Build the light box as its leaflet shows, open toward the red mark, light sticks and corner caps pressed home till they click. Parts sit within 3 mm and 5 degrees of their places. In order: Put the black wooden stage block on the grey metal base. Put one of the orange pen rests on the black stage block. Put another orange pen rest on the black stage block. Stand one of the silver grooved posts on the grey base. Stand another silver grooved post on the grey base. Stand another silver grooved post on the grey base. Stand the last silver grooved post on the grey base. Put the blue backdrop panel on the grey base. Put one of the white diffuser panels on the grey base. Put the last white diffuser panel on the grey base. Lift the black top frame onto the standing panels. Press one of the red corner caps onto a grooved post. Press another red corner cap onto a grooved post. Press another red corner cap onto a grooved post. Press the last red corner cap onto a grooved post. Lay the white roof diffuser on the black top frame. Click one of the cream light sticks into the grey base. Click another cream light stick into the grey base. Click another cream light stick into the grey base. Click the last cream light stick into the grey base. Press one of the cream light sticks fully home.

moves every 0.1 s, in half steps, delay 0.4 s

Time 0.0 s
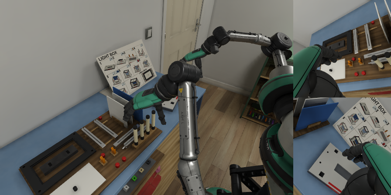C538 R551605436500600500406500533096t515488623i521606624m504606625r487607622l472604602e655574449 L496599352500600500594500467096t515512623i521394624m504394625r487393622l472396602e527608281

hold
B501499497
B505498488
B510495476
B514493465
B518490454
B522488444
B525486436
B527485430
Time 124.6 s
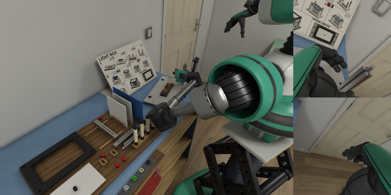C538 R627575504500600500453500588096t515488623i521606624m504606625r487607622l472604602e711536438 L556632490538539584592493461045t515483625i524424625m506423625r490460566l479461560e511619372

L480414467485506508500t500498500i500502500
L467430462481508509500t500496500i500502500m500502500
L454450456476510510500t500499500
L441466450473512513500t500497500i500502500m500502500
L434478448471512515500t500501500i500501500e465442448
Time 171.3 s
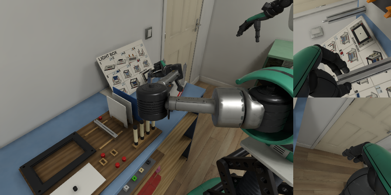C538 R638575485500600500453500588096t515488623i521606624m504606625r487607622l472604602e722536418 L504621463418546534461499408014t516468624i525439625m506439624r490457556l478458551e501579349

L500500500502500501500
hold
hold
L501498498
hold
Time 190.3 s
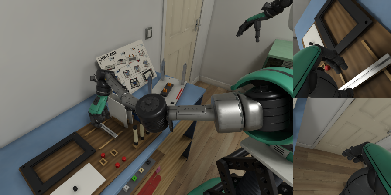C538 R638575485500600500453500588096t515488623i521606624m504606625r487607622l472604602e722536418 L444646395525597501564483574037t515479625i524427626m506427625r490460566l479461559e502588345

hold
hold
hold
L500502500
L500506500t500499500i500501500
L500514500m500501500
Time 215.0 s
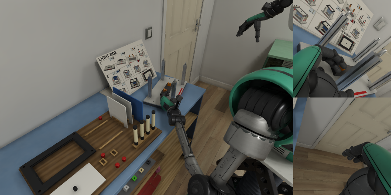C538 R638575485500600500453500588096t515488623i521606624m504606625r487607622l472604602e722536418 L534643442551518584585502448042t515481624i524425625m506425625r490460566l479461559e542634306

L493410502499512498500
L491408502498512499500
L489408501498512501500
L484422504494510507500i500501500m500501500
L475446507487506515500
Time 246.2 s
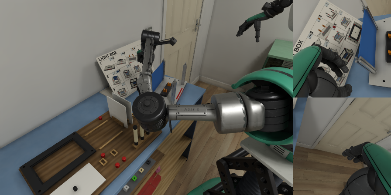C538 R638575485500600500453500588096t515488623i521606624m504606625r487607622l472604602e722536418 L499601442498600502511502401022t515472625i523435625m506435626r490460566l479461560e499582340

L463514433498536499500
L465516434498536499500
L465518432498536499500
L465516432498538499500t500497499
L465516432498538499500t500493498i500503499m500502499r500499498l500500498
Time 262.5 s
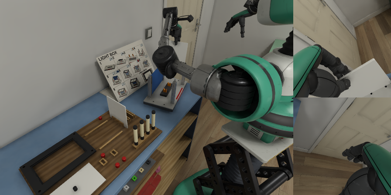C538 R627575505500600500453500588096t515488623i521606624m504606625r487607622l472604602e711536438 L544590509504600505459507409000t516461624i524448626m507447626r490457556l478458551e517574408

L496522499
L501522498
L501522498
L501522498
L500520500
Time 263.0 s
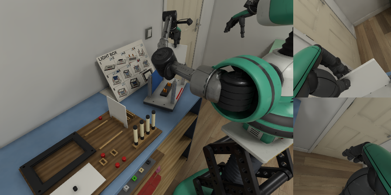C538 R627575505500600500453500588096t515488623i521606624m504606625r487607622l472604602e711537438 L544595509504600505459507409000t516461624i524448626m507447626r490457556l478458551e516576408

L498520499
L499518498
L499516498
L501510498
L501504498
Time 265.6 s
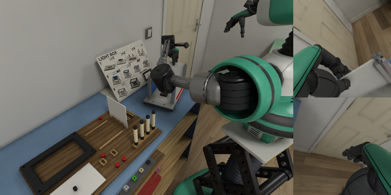C538 R627575505500600500453500588096t515488623i521606624m504606625r487607622l472604602e711537438 L544625508504600505459507409000t516461624i524448626m507447626r490457556l478458551e515591403

hold
L500502500
hold
hold
Lt501489496i498506497m499505497
Lt500496499i499502499m500502499
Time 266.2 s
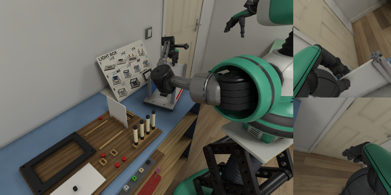C538 R627575505500600500453500588096t515488623i521606624m504606625r487607622l472604602e711537438 L544626508504600505459507409000t516461624i524448626m507447626r490457556l478458551e515592403

Lt500501500i500499500m500499500
Lt500501500i500499500m500499500
Lt500502500i500498500m500498500
Lt500502500i500497500m500497500
Lt500505500i500493500m500493500r500501501l500501501
Lt500509500i500489500m500489500r500500503
Lt500507500r500502506l501502505
Lt500503500i500495500m500496500r500501503l501501504
Li500499500m500499499r500503504
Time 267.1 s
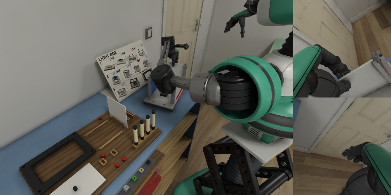C538 R627575505500600500453500588096t515488623i521606624m504606625r487607622l472604602e711537438 L544626508504600505459507409005t515465624i524445626m507445626r490457556l478458551e515592403

Lr500501505l500500502
hold
Lr500500502l500500502
Lr500500501
Ll501500502
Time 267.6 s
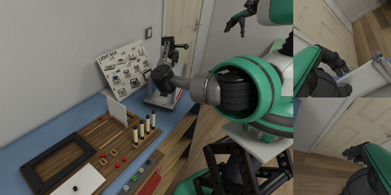C538 R627575505500600500453500588096t515488623i521606624m504606625r487607622l472604602e711537438 L544626508504600505459507409023t515472624i524434626m507434626r490459561l478460555e515592403

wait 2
L500498500l500500501
L500492500
L500478500e498482501
L501462498
L501446498
L501440498
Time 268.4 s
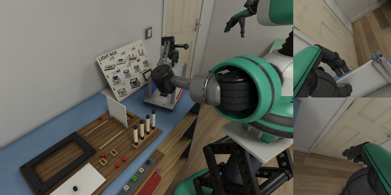C538 R627575505500600500453500588096t515488623i521606624m504606625r487607622l472604602e711537438 L544626508504600505459507409023t515472624i524434626m507434625r490460566l479461559e515592403

L497436495
L491442489498502499500
L475456470
L457474452500504500500
L445488438500506500500
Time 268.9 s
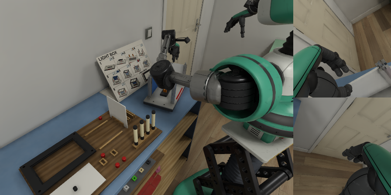C538 R628575505500600500453500588096t515488623i521606624m504606625r487607622l472604602e711536438 L544615508504600506459507409023t515472624i524434626m507434625r490460566l479461560e515586404

L441494431498506501500
L441494431498506501500e452504441
L443494432498506499500
L443494430498506499500
L442492427498506501500
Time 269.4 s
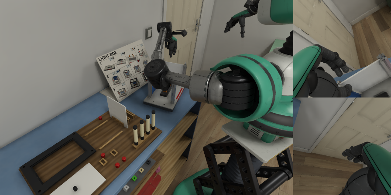C538 R628575505500600500453500588096t515488623i521606624m504606625r487607622l472604602e711536438 L536606499504600505456507410023t515472624i524434626m507434625r490460566l479461560e507585397

L442496425498506501500
L442498425498506501500
L438498424498508499500
L436496426498508499500e480490432
L437496428498506501500
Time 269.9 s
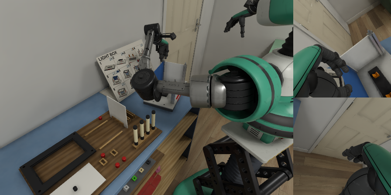C538 R628575505500600500453500588096t515488623i521606624m504606625r487607622l472604602e711537438 L520604480503600504452505413023t515472624i524434626m507434625r490460566l479461560e496586381

L439496431498506501500
L441496429498506499500
L439494429498506499500
L439500431498506501500
L436510432496506501500
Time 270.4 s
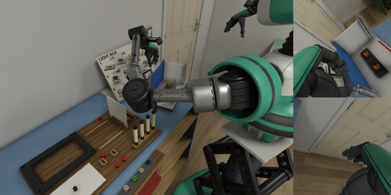C538 R627575505500600500453500588096t515488623i521606624m504606625r487607622l472604602e711536438 L504603461502600503447504416023t515472624i524434626m507434625r490460566l479461560e490585362

L436514434498506501500
L436514434498506501500
L435514436498506499500
L437514436498508499500
L437514436498506501500
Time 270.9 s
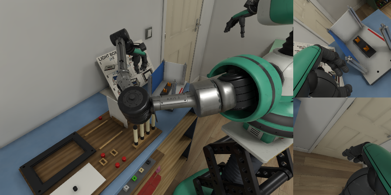C538 R627575505500600500453500588096t515488623i521606624m504606625r487607622l472604602e711536438 L487603442502600502442503419023t515472624i524434626m507434625r490460566l479461560e488582347

L440514435498506501500
L443518438498506501500
L451524446499506502500
L467538463
L484550483e501496490
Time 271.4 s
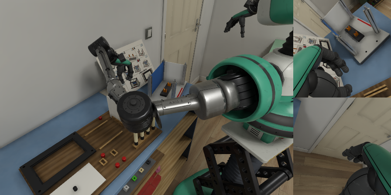C538 R627575505500600500453500588096t515488623i521606624m504606625r487607622l472604602e711536438 L470607424501600501437502422023t515472624i524434626m507434625r490460566l479461560e489579337

L495550495
L498542499
L500526500
L500510500
hold
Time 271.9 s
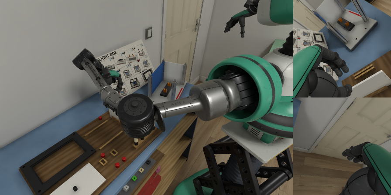C538 R627575504500600500453500588096t515488623i521606624m504606625r487607622l472604602e711536438 L459616413500600500434501425023t515472624i524435626m507434625r490460566l479461560e490578332

hold
hold
L500502500
L500504500
L500510500
L500518500
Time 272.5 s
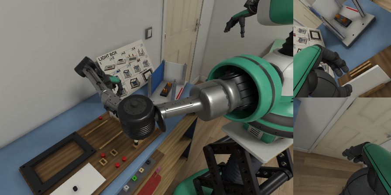C538 R627575505500600500453500588096t515488623i521606624m504606625r487607622l472604602e711536438 L459622413500600500434500425023t515472624i524435626m507434625r490460566l479461560e490578331

L500522500
L500524500
L498526499
L498522499
L500514500
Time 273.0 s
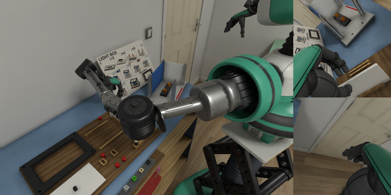C538 R627575505500600500453500588096t515488623i521606624m504606625r487607622l472604602e711536438 L459625413500600500434500425023t515472624i524435626m507434625r490460566l479461560e490579331

L502508501
hold
hold
hold
Lt500495500i500506500m500505500
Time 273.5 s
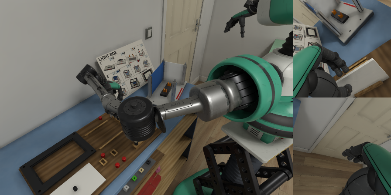C538 R627575505500600500453500588096t515488623i521606624m504606625r487607622l472604602e711536438 L458630413500600500434500425023t515472624i524435626m507434625r490460566l479461560e490580331

hold
Lt500495500i500506500m500505500
Lt500495500i500506500m500505500
Lt500496500i500506500m500505500
Lt500495500i500507500m500505500
Lt500495500i499506499m500505500
Lt500497500i499503499m500505500
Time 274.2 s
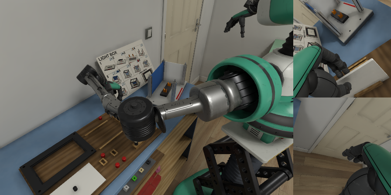C538 R627575505500600500453500588096t515488623i521606624m504606625r487607622l472604602e711536438 L458630413500600500434500425012t515467624i524440626m507439625r490460566l479461560e490580331

Lt500496499i499504499m500501500
Lt501490496i499506498m499502498r500500498l500500499
Lt501485495i498509497m499504497r500500497l501500497
Lt501485494i497509496m499505496r500500497
Lm500505497r500500497l501500497
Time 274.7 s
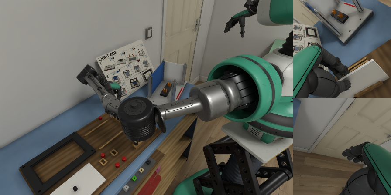C538 R627575505500600500453500588096t515488623i521606624m504606625r487607622l472604602e711536438 L458630413500600500434500425001t515463625i524447626m507447626r490460566l479461560e490580331

Lr500500497
L500498500r500500497l500500498
L500494500
L498490499r500499497l500499498
L498484499
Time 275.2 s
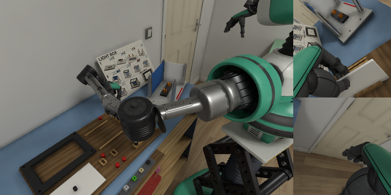C538 R627575505500600500453500588096t515488623i521606624m504606625r487607622l472604602e711536438 L458630413500600500434500425000t515461624i524447626m506447624r490460563l479460556e490580331

L500478500
L502470501r500499498l500499498
L502466501
L503458503
L509450507m499505498r500499499
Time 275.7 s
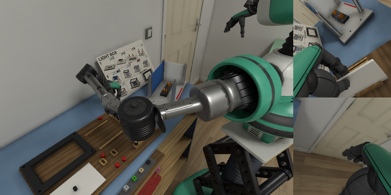C538 R627575505500600500453500588096t515488623i521606624m504606625r487607622l472604602e711536438 L458629413500600500434501425000t515461624i523447626m507447624r490459559l479460553e490580331

L513442512
L516436517
L519430522
L521428523498500499500
L524430524
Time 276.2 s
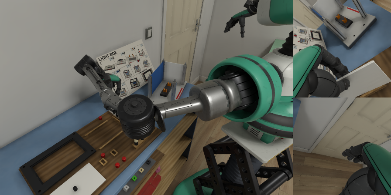C538 R627575505500600500453500588096t515488623i521606624m504606625r487607622l472604602e711536438 L459619413500600500434500425000t515461624i523448626m507446625r490458557l478459551e490578332

L529436523500498500500
L538446526500496500500
L549452531500494500500e497488510
L557456533501490498500
L561458534502490499500
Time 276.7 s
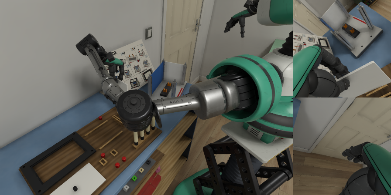C538 R627575505500600500453500588096t515488623i521606624m504606625r487607622l472604602e711536438 L464601419500600500434500425000t514461624i523448626m506446625r490458556l478459551e488578337

L564462537502490499500
L562466537500490500500
L560468536500490500500
L559470535502490499500
L559476540502490499500
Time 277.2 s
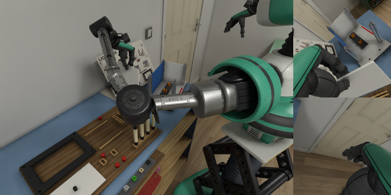C538 R627575505500600500453500588096t515488623i521606624m504606625r487607622l472604602e711537438 L477588427500600500439500420000t514461624i523448626m506446625r490458556l478459551e488576341

L561482542500492500500
L562490545500492500500
L563496547501492498500
L563498549502494499500
L561500549502494501500
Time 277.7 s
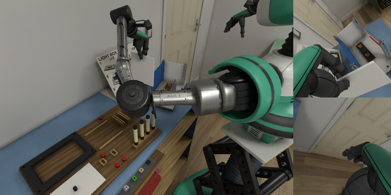C538 R627575505500600500453500588096t515488623i521606624m504606625r487607622l472604602e711537438 L494580437501600501447501415000t514461624i523448626m506446625r490458556l478459551e487576348

L556502545500492500500
L551504540500494500500
L538506527502496501500
L523510515
L509510505501498498500
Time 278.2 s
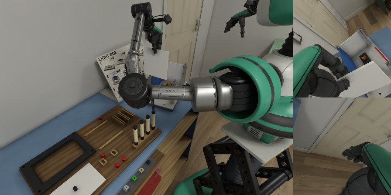C538 R627575505500600500453500588096t515488623i521606624m504606625r487607622l472604602e711537438 L511579450501600501453501412000t514461624i523448626m506446625r490458556l478459551e488577360

L502508501
L500506500
hold
hold
hold
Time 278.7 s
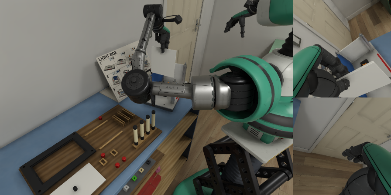C538 R628575505500600500453500588096t515488623i521606624m504606625r487607622l472604602e711537438 L519581456501600501456501410000t514461624i523448626m506446625r490458556l478459551e490578367

hold
hold
L502500501501496502500
L501500502501494502500
L501500502500494500500t503487495i499508497m499507496r499499499
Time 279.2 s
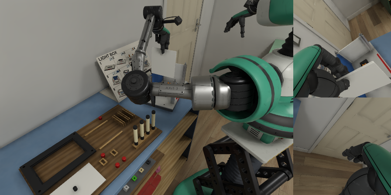C538 R628575505500600500453500588096t515488623i521606624m504606625r487607622l472604602e711537438 L519582457502600501456502410000t514461624i523448626m506446625r490458556l478459551e489579366

L502500501500494500500
L502500501501494502500
L502500501501494502500
L502500501502494501500
L501502502500494500500t502486495m500506497
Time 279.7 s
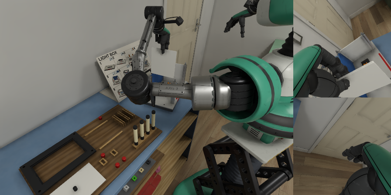C538 R627575505500600500453500588096t515488623i521606624m504606625r487607622l472604602e711537438 L519582457501600502459502409000t515461624i524448626m506446625r490458556l478459551e489579366

L500506500
L500508500
L500510500
L502510499
L502510499e498498491
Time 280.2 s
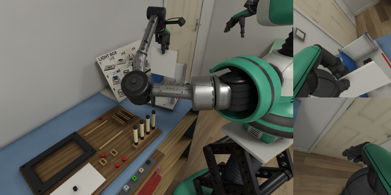C538 R627575505500600500453500588096t515488623i521606624m504606625r487607622l472604602e711537438 L520583457499600503465502406000t515461624i525448626m505446624r490457556l478459551e489579366

L501510498
L500508500
L500508500
L500504500
L500502500
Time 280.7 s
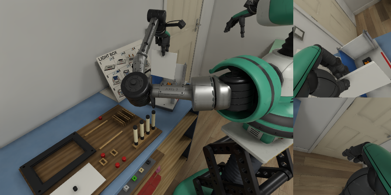C538 R627575505500600500453500588096t515488623i521606624m504606625r487607622l472604602e711537438 L520586457499600502465502406000t515461624i525448626m506446624r490457556l478459551e489579364

hold
hold
hold
L500500500
L500502500
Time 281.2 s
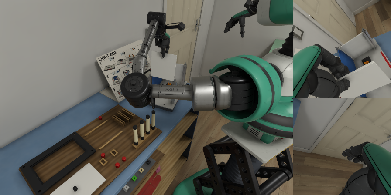C538 R627575505500600500453500588096t515488623i521606624m504606625r487607622l472604602e711537438 L520588457499600502465502406000t515461624i525448626m506446624r490457556l478459551e489580364

L500504500
L500506500
L500508500
L501508498
L501506498
L501504498
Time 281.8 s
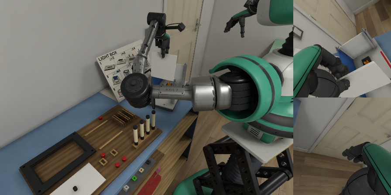C538 R627575505500600500453500588096t515488623i521606624m504606625r487607622l472604602e711537438 L520588457500600502465502406000t515461624i525448626m506446624r490457556l478459551e489580363

hold
hold
hold
hold
L501502498
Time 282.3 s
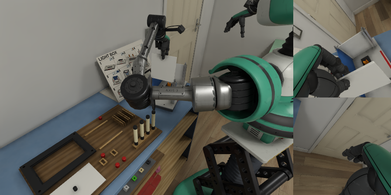C538 R627575505500600500453500588096t515488623i521606624m504606625r487607622l472604602e711537438 L520590457499600502465502406000t515461624i525448626m506446624r490457556l478459551e489580363

L501510498t503486495i497509497m500505498
L499518498
L499522498
L497524495
L497524495
L499522498
L501522498
